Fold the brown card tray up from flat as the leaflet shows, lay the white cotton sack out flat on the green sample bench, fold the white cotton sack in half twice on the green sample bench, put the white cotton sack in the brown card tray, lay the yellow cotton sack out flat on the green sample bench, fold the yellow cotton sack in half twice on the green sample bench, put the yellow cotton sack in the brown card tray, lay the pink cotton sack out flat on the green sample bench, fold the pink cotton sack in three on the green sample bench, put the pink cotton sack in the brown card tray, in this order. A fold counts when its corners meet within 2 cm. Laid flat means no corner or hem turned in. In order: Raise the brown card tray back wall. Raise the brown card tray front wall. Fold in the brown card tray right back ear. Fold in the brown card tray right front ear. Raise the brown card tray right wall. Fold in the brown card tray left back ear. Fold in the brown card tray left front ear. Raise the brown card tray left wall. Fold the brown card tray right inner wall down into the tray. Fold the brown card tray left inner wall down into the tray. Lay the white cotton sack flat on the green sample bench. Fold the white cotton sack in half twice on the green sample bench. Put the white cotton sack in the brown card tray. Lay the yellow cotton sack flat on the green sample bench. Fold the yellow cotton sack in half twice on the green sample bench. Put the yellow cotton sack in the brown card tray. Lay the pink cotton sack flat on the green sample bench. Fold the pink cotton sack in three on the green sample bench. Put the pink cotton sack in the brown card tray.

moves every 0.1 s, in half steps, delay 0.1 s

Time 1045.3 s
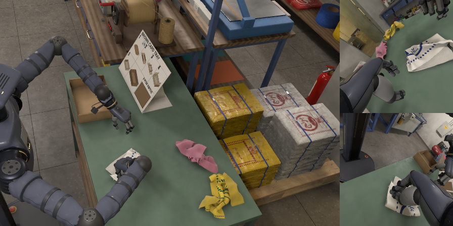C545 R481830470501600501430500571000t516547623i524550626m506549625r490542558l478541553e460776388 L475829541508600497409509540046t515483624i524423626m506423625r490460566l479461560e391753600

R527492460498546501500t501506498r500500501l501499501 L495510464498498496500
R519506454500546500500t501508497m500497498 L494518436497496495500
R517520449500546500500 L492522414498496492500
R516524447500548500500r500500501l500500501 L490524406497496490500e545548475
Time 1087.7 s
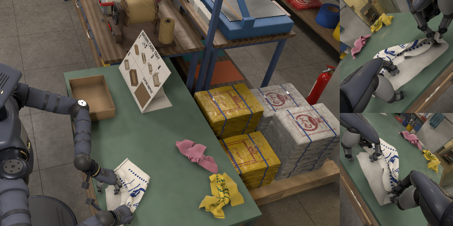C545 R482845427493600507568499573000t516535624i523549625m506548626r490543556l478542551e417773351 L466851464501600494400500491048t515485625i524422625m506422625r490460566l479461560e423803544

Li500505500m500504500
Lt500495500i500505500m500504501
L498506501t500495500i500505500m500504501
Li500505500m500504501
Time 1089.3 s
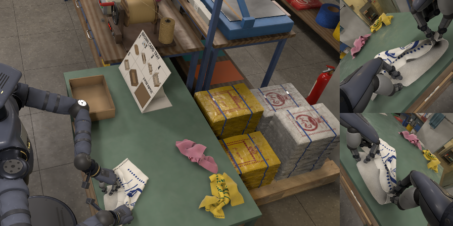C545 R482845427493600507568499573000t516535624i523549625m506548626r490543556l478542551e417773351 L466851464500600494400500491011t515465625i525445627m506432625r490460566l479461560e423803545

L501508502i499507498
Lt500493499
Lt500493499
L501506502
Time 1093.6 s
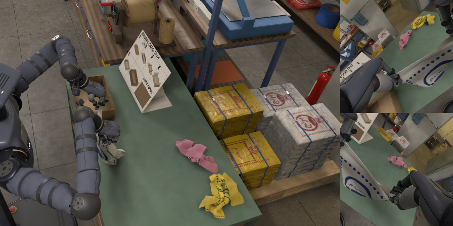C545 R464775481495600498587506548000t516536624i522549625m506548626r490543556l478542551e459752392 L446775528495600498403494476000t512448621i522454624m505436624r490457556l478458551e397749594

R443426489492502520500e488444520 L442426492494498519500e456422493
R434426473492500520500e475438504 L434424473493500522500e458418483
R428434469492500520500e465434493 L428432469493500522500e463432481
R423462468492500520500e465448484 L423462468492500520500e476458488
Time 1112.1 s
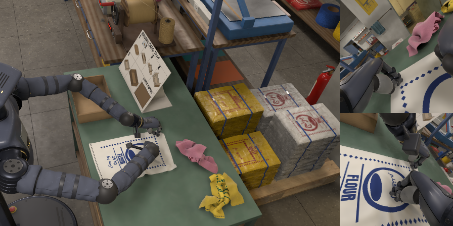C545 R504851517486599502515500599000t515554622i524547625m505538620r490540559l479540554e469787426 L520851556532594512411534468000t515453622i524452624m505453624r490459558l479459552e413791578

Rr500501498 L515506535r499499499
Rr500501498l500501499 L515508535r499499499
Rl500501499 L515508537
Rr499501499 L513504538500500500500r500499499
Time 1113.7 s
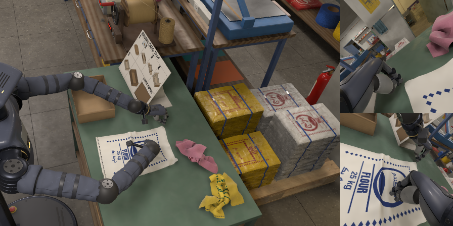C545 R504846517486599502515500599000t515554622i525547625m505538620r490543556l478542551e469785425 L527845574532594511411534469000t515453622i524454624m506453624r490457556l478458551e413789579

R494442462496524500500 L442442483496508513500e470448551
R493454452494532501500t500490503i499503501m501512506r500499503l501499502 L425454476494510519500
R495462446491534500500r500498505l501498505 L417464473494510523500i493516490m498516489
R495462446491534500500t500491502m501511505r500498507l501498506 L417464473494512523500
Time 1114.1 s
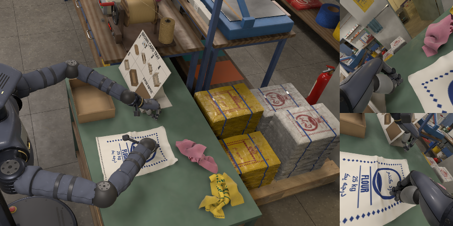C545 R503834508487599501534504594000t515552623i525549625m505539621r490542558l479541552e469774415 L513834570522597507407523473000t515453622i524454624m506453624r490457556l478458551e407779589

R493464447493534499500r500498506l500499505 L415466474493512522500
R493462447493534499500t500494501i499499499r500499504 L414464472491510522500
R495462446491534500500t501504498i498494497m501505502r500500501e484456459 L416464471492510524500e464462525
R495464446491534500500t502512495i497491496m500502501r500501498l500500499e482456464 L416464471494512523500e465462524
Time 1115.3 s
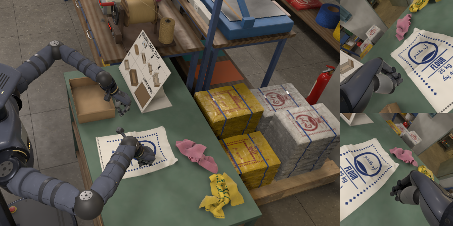C545 R500816482487599496580513558000t515559618i523545623m505539618r490541558l479540553e461755394 L471817557488599495401487490000t515452622i524453624m506453624r490457556l478458551e387764604

R498500501r500501499
Rt504519487
R498500501m499495497
R498500501
hold
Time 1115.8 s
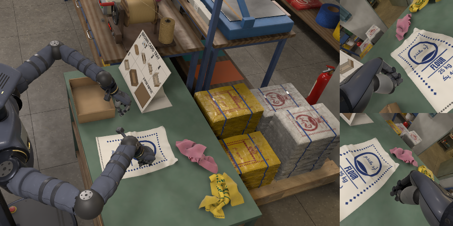C545 R500816482487599495580514559000t515559618i523546623m505539618r490542557l478541552e461754394 L471817557488599495401487490000t515452622i524453624m506453624r490457556l478458551e387764604

Rt504518488
hold
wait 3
R501518511501506497500t503513492i497491496m500500499l500500501 L510516497502496499500t505473483i495513493m499512491r500500501
R505536522502512495500t501490502i501508501m501517505r500499504l500500503 L521536494503492496500t502495496i499496499m500493499r500502503l501502502
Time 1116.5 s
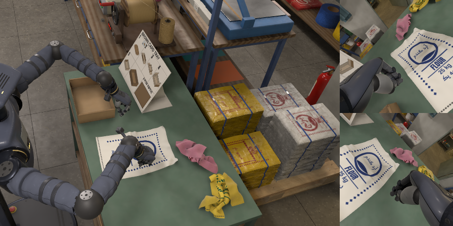C545 R500817482487599496580513558000t515559618i522546623m505539619r490542557l478541552e461754394 L471817557488599495401487489000t515452622i524453624m506453624r490457556l478458551e387764604

R511558535500518491500t501467507i504529503m502536507l500499503 L534558492503486492500t500526503i501474502m501475502r500501505l500501504
R516574544501524488500t501453507i503533503m501539508r500498507l501498506 L543572492503482489500t500536503i502471501m501471502r500502505l500501505
R514580549503528487500i502533503 L546580490505482488500t499536504i500475501m501476502r500501504l500501504
R513578547504526487500m501532510r500499504l501499504e523534567 L544578489506482490500i499486499m500485500r500500502l500500502e542540467
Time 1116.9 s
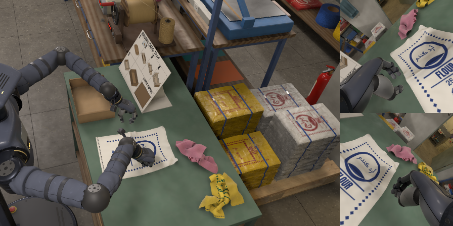C545 R503830490493600498589507545000t516557615i523551621m505548615r490540563l479539557e465758402 L479830555494600497403493478036t515478624i525426626m506427625r490459561l478460556e393769601

R509570536503520489500m501530511e513516538 L535570489504484491500r500500502l500500502e536532473
R506560524503514492500t499484500i499509500m501512501l500500501e512536541 L523560493504490494500r500500502
R505548513500508496500e507534523 L512548496503494496500r500500502
R500540504m500504500 L504540498501498497500r500500502l501500501
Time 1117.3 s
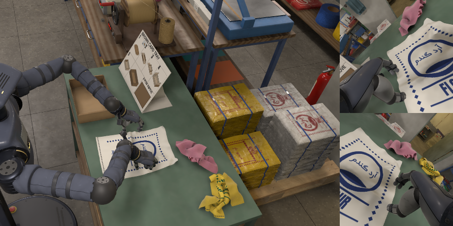C545 R505845498499600500594501533055t515512624i524582625m506581625r490540566l479539560e469765414 L486845553499600499405499469058t515490624i524417625m506417625r490459564l478460558e401777595

R499530498 L499530498
R499522498 L498520501
R500510500 Ll500501501
L500504500
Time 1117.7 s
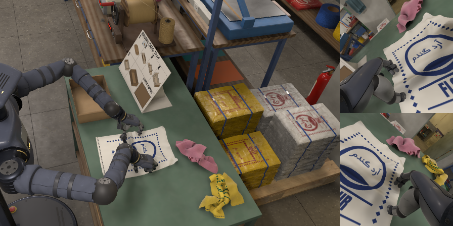C545 R505851498500600500595500533058t515511624i524583625m506583625r490540566l479539560e469770416 L487851553500600500405500469058t515490624i524417625m506417625r490459566l479460559e402781594

hold
hold
hold
Lm500499501
hold
R502502499
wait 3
Rm500501501
R500504500 L500506500
R500506500
R500508500 L500508500
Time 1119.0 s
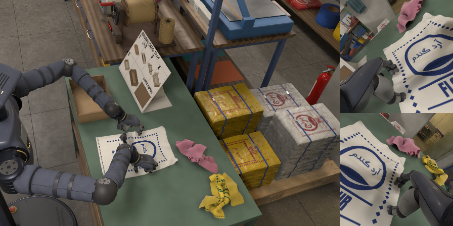C545 R505851498500600500594500533058t515511624i524583625m506583625r490540566l479539560e469770416 L487851553500600500405500469058t515490624i524417625m506417625r490459566l478461560e402781594

hold
Lt501500500
hold
Rt500499501
Lm500498501
Rt500506500i500495500m500495500 Lt500495500i500505500m500505500
R500510500t500505500 L500510500
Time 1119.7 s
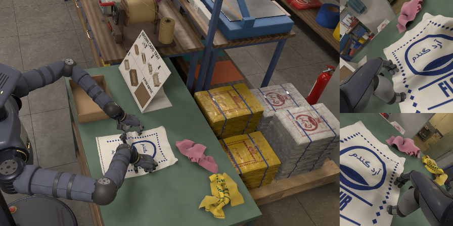C545 R505851498501600500595499533058t515511625i524583625m506583625r490540566l479539560e469770416 L487851553500600500405500469058t515490624i524417625m506417625r490459566l478461560e402781594

Ri500495500m500495500 Li500505500
Rt500504500i500495500m500495500 Lt500495500i500505500m500505500
Rt501504500i500495500m500495500 Li500505500m500505500
Ri500495500m500495500 Lt500495500i500505500
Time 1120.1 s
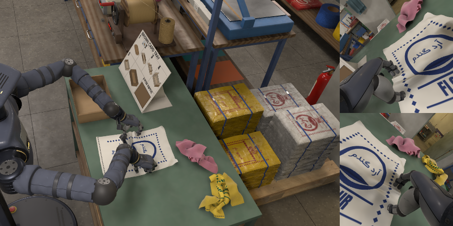C545 R505851498500600500595500533048t514514624i524577625m506576625r490540566l479539560e469770416 L486851553500600500405500469048t515486624i524424625m506423625r490459566l478461560e402781594

Rt501505500i500495500m500495500 L501512502i500505500m500504500
Ri500495500m500496500 Lt501495500i500504500m500504500
Rt500505500i500495500m500496500 Lt501495500i500504500m500504500
Rt500505500i500495500m500496500 L501510502t501495500i500504500m500504500
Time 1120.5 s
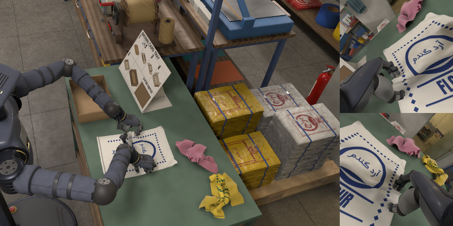C545 R505851498500600500595500533039t515517624i524571625m506571625r490540566l479539560e469770416 L486851553500600500405500469040t514484624i524429625m506429625r490459566l478461560e402781594

Rt500505500i500495500m500496500 Lt500495500i500504500m500504500
Rt500505500i500495500m500496500 Lt500495500i500504500m500504501
R502512499t500506500i500495500m500496500 L501512502t500495500i500504500m500504501
Ri500495500m500496500 Lt500494500i500504500m500504500
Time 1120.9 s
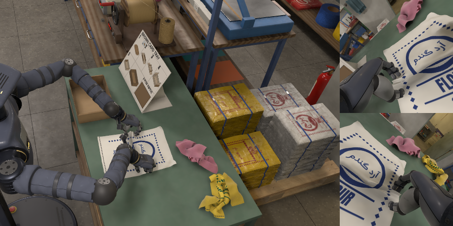C545 R505851498500600500595500533029t514521625i524565625m506565625r490540566l479539560e469770416 L486851553500600499405500469031t515480624i524434625m506434625r490459566l478461560e402781594

Rt501506500i500495500m500496500 Lt500494500i500504500m500505500
Rt501506500i500495500m500496500 L501512502t500494500i500504500m500505500
Rt501506500i500495500m500496500 Lt501494500i500504500m500504500
Rt500506500i500495500m500496500 Lt501494500i500504500m500505500
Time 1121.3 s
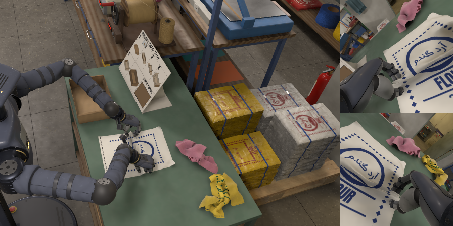C545 R505851498500600501595500533018t515526625i524559625m506560625r490540566l479539560e469771416 L486851553500600499405500469021t514475625i524439625m506440625r490459566l478461560e402781594

Rt500506500i500495500m500496501 Lt501494500i500504500m500505500
R503510501t500506500i500495500m500496500 Lt500494500i500504500m500505500
Rt500506500i500495500m500495500 Lt500494500i500504500m500505500
Rt500506500i500495500m500495500 Lt500494500i500504500m500505500
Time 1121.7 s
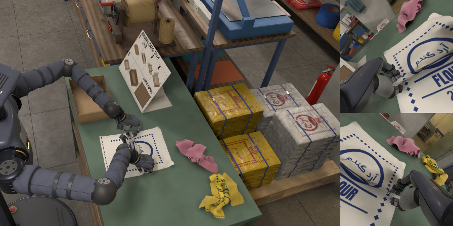C545 R505851498500600500595500533006t515533625i524553626m506555625r490540566l479539560e469771416 L486851553500600499405500469009t515469625i524444625m506445625r490459566l478461560e402781594

Rt500506500i500495499m500495500 Lt500494500i500505500m500505500
Rt501507500m500495500 Lt501494500i500505500m500505500
R502512499t501502499m500494499 Lt500498500i500505500m500505500
Rt501510497i499496498m500496498 Lt500495499i499505499m500502499
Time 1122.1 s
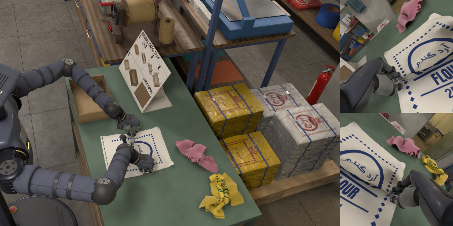C545 R505850498500600500595500533001t514535626i524549625m506552627r490540566l479539560e469770416 L486850553500600500405500469002t515466626i524448626m506450626r490459566l478461560e402781594

R502512499t502518494i497493497m499492496r500501498l500500498 Lt501488496i498505498m499505497l501500499
Rt503526491i496490496m499490494r500500497l501500497 L498512501t502479494i497508497m499508496r500500497l501499498
R502504499t504530489i496489495m499488493 L501506502t503472489i496511495m498512493l501500497
R502494499r500500497l501501497 L501494502t503471489i497512495r500500497l501500497
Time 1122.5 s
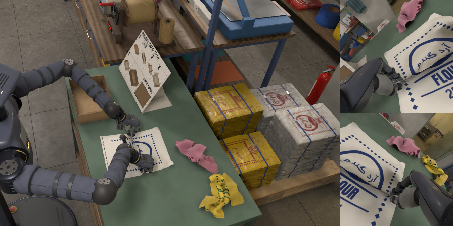C545 R505851498500600500595500533000t514535625i523547625m507550626r490540564l479539558e469770416 L486851553500600500405500469000t514465625i524450626m506450626r490459565l479461559e402781594

R502468499r500500497 L501470502r500500497l501500497
R500440500i494490495l500500498 L500440500i497512495r500500497
R497436499r500500497l500500498 L499434498r500500497l500500498
R498448501l500500498e496470493 L499448498r500500497l500500498
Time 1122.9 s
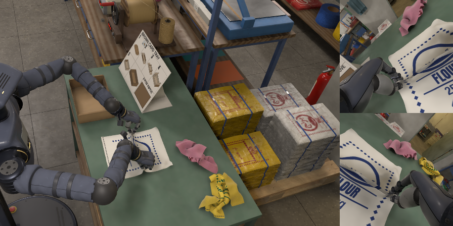C545 R505842498500600500595500533000t515536625i527548625m509551626r491540560l479540555e469767414 L487842553500600500405500469000t516464625i525450626m508450626r490460561l479461555e401778595

R500472500r500501497l500501498e497476499 L500472500l500500498
Rl500501498e499490503 Lr500499498l500499498
Lr500499498
Rr499501499l500501499 Ll500499499
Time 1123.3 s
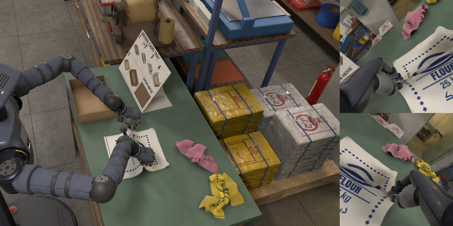C545 R505837498500600500595500533000t515537625i527548625m509551626r491541557l479541552e468763413 L487837553500600500405500469000t515464625i525450626m508450626r490459558l479460552e400775596

R500498500l500501499 Lr499499499l500499499
Rr499501499
Rr500502499 Lr499499499l500499499
Lr500498499
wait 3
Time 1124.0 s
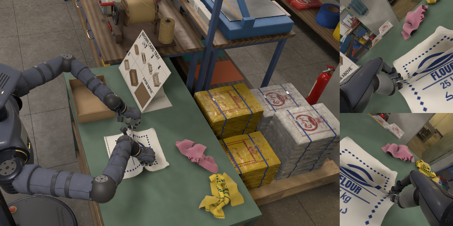C545 R505837498500600500595500533000t515537625i527548625m509551626r490543556l478542551e468763413 L487837553500600500405500469000t515464625i525450626m508450626r490457556l478458551e400775596

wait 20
R484484495 L484484495
R467466488499500503500e496492488 L465464489499498503500e486474512
R448444482e489466470 L444442483e475462517
R435430477498498505500 L430430477498498505500e469460523
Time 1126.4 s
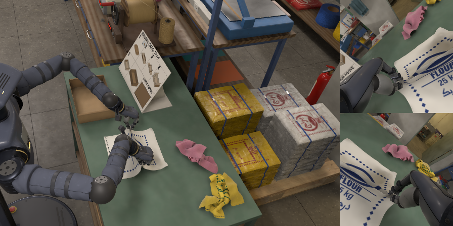C545 R502834497499600500595501533000t515537625i527548625m509551626r490543556l478542551e468761411 L483834552499600499405499468000t515464625i525450626m508450626r490457556l478458551e399773597

R428424474496498506500 L423424476498498505500e471458517
R426426475496498506500 L421424477497498508500e471458515
R426432473497498511500 L420432476497498511500e470460515
R421436473495498516500 L418436475495498516500
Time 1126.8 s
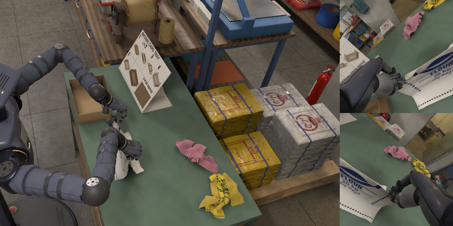C545 R487818492496600499594504534000t515537625i527548625m509551626r490543556l478542551e464752404 L467818547496600498406495467000t515464625i525450626m508450626r490457556l478458551e392764601

R418440472493498517500 L413440475494498519500
R418440472491498518500 L413440475494500519500
R417442473492498520500 L411442476492500520500
R416448471491498522500e481466485 L410446474493498522500e479464502
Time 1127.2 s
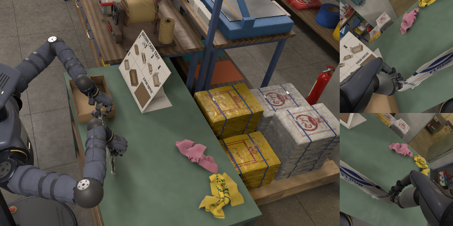C545 R469805486485599495592516534000t515537625i527548625m509551626r490543556l478542551e460745399 L448805542485599494407484466000t516464625i525450626m508450626r490457556l478458551e386756603

R412464468490498525500 L409464470492498524500e483472502
R408482466489498528500 L407482467489500528500e486484503
R408500464487500531500 L406500465488500533500e492494502
R411514467487500531500 L411514467488500533500e498502501
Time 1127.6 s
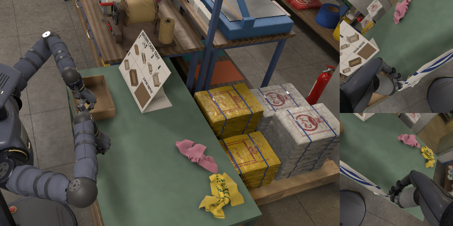C545 R449797479469594488588534534000t515537625i527548625m509551626r490543556l478542551e456740395 L427797535469594488412467467000t516464625i525450626m508450626r490457556l478458551e382751604

R433538474490500525500 L435538475490500525500
R461560484495500516500 L461558484495500516500
R483578493 L482576491
R497586499 L497586499
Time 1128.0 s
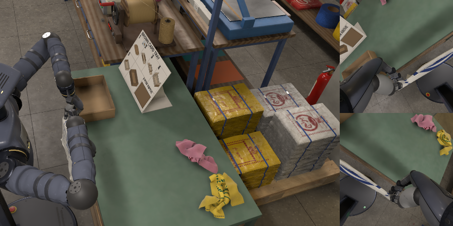C545 R434804473453587482581550531000t515537625i527548625m509551626r490543556l478542551e457742395 L412804529453587482419450469000t516464625i525450626m508450626r490457556l478458551e383754605

R511584503499500498500 L509584504499502498500
R522576509502500495500e516532514 L521576510501500493500
R542562517505500488500 L543562518504500487500
R561550523508500480500 L562550525507500483500e506520499
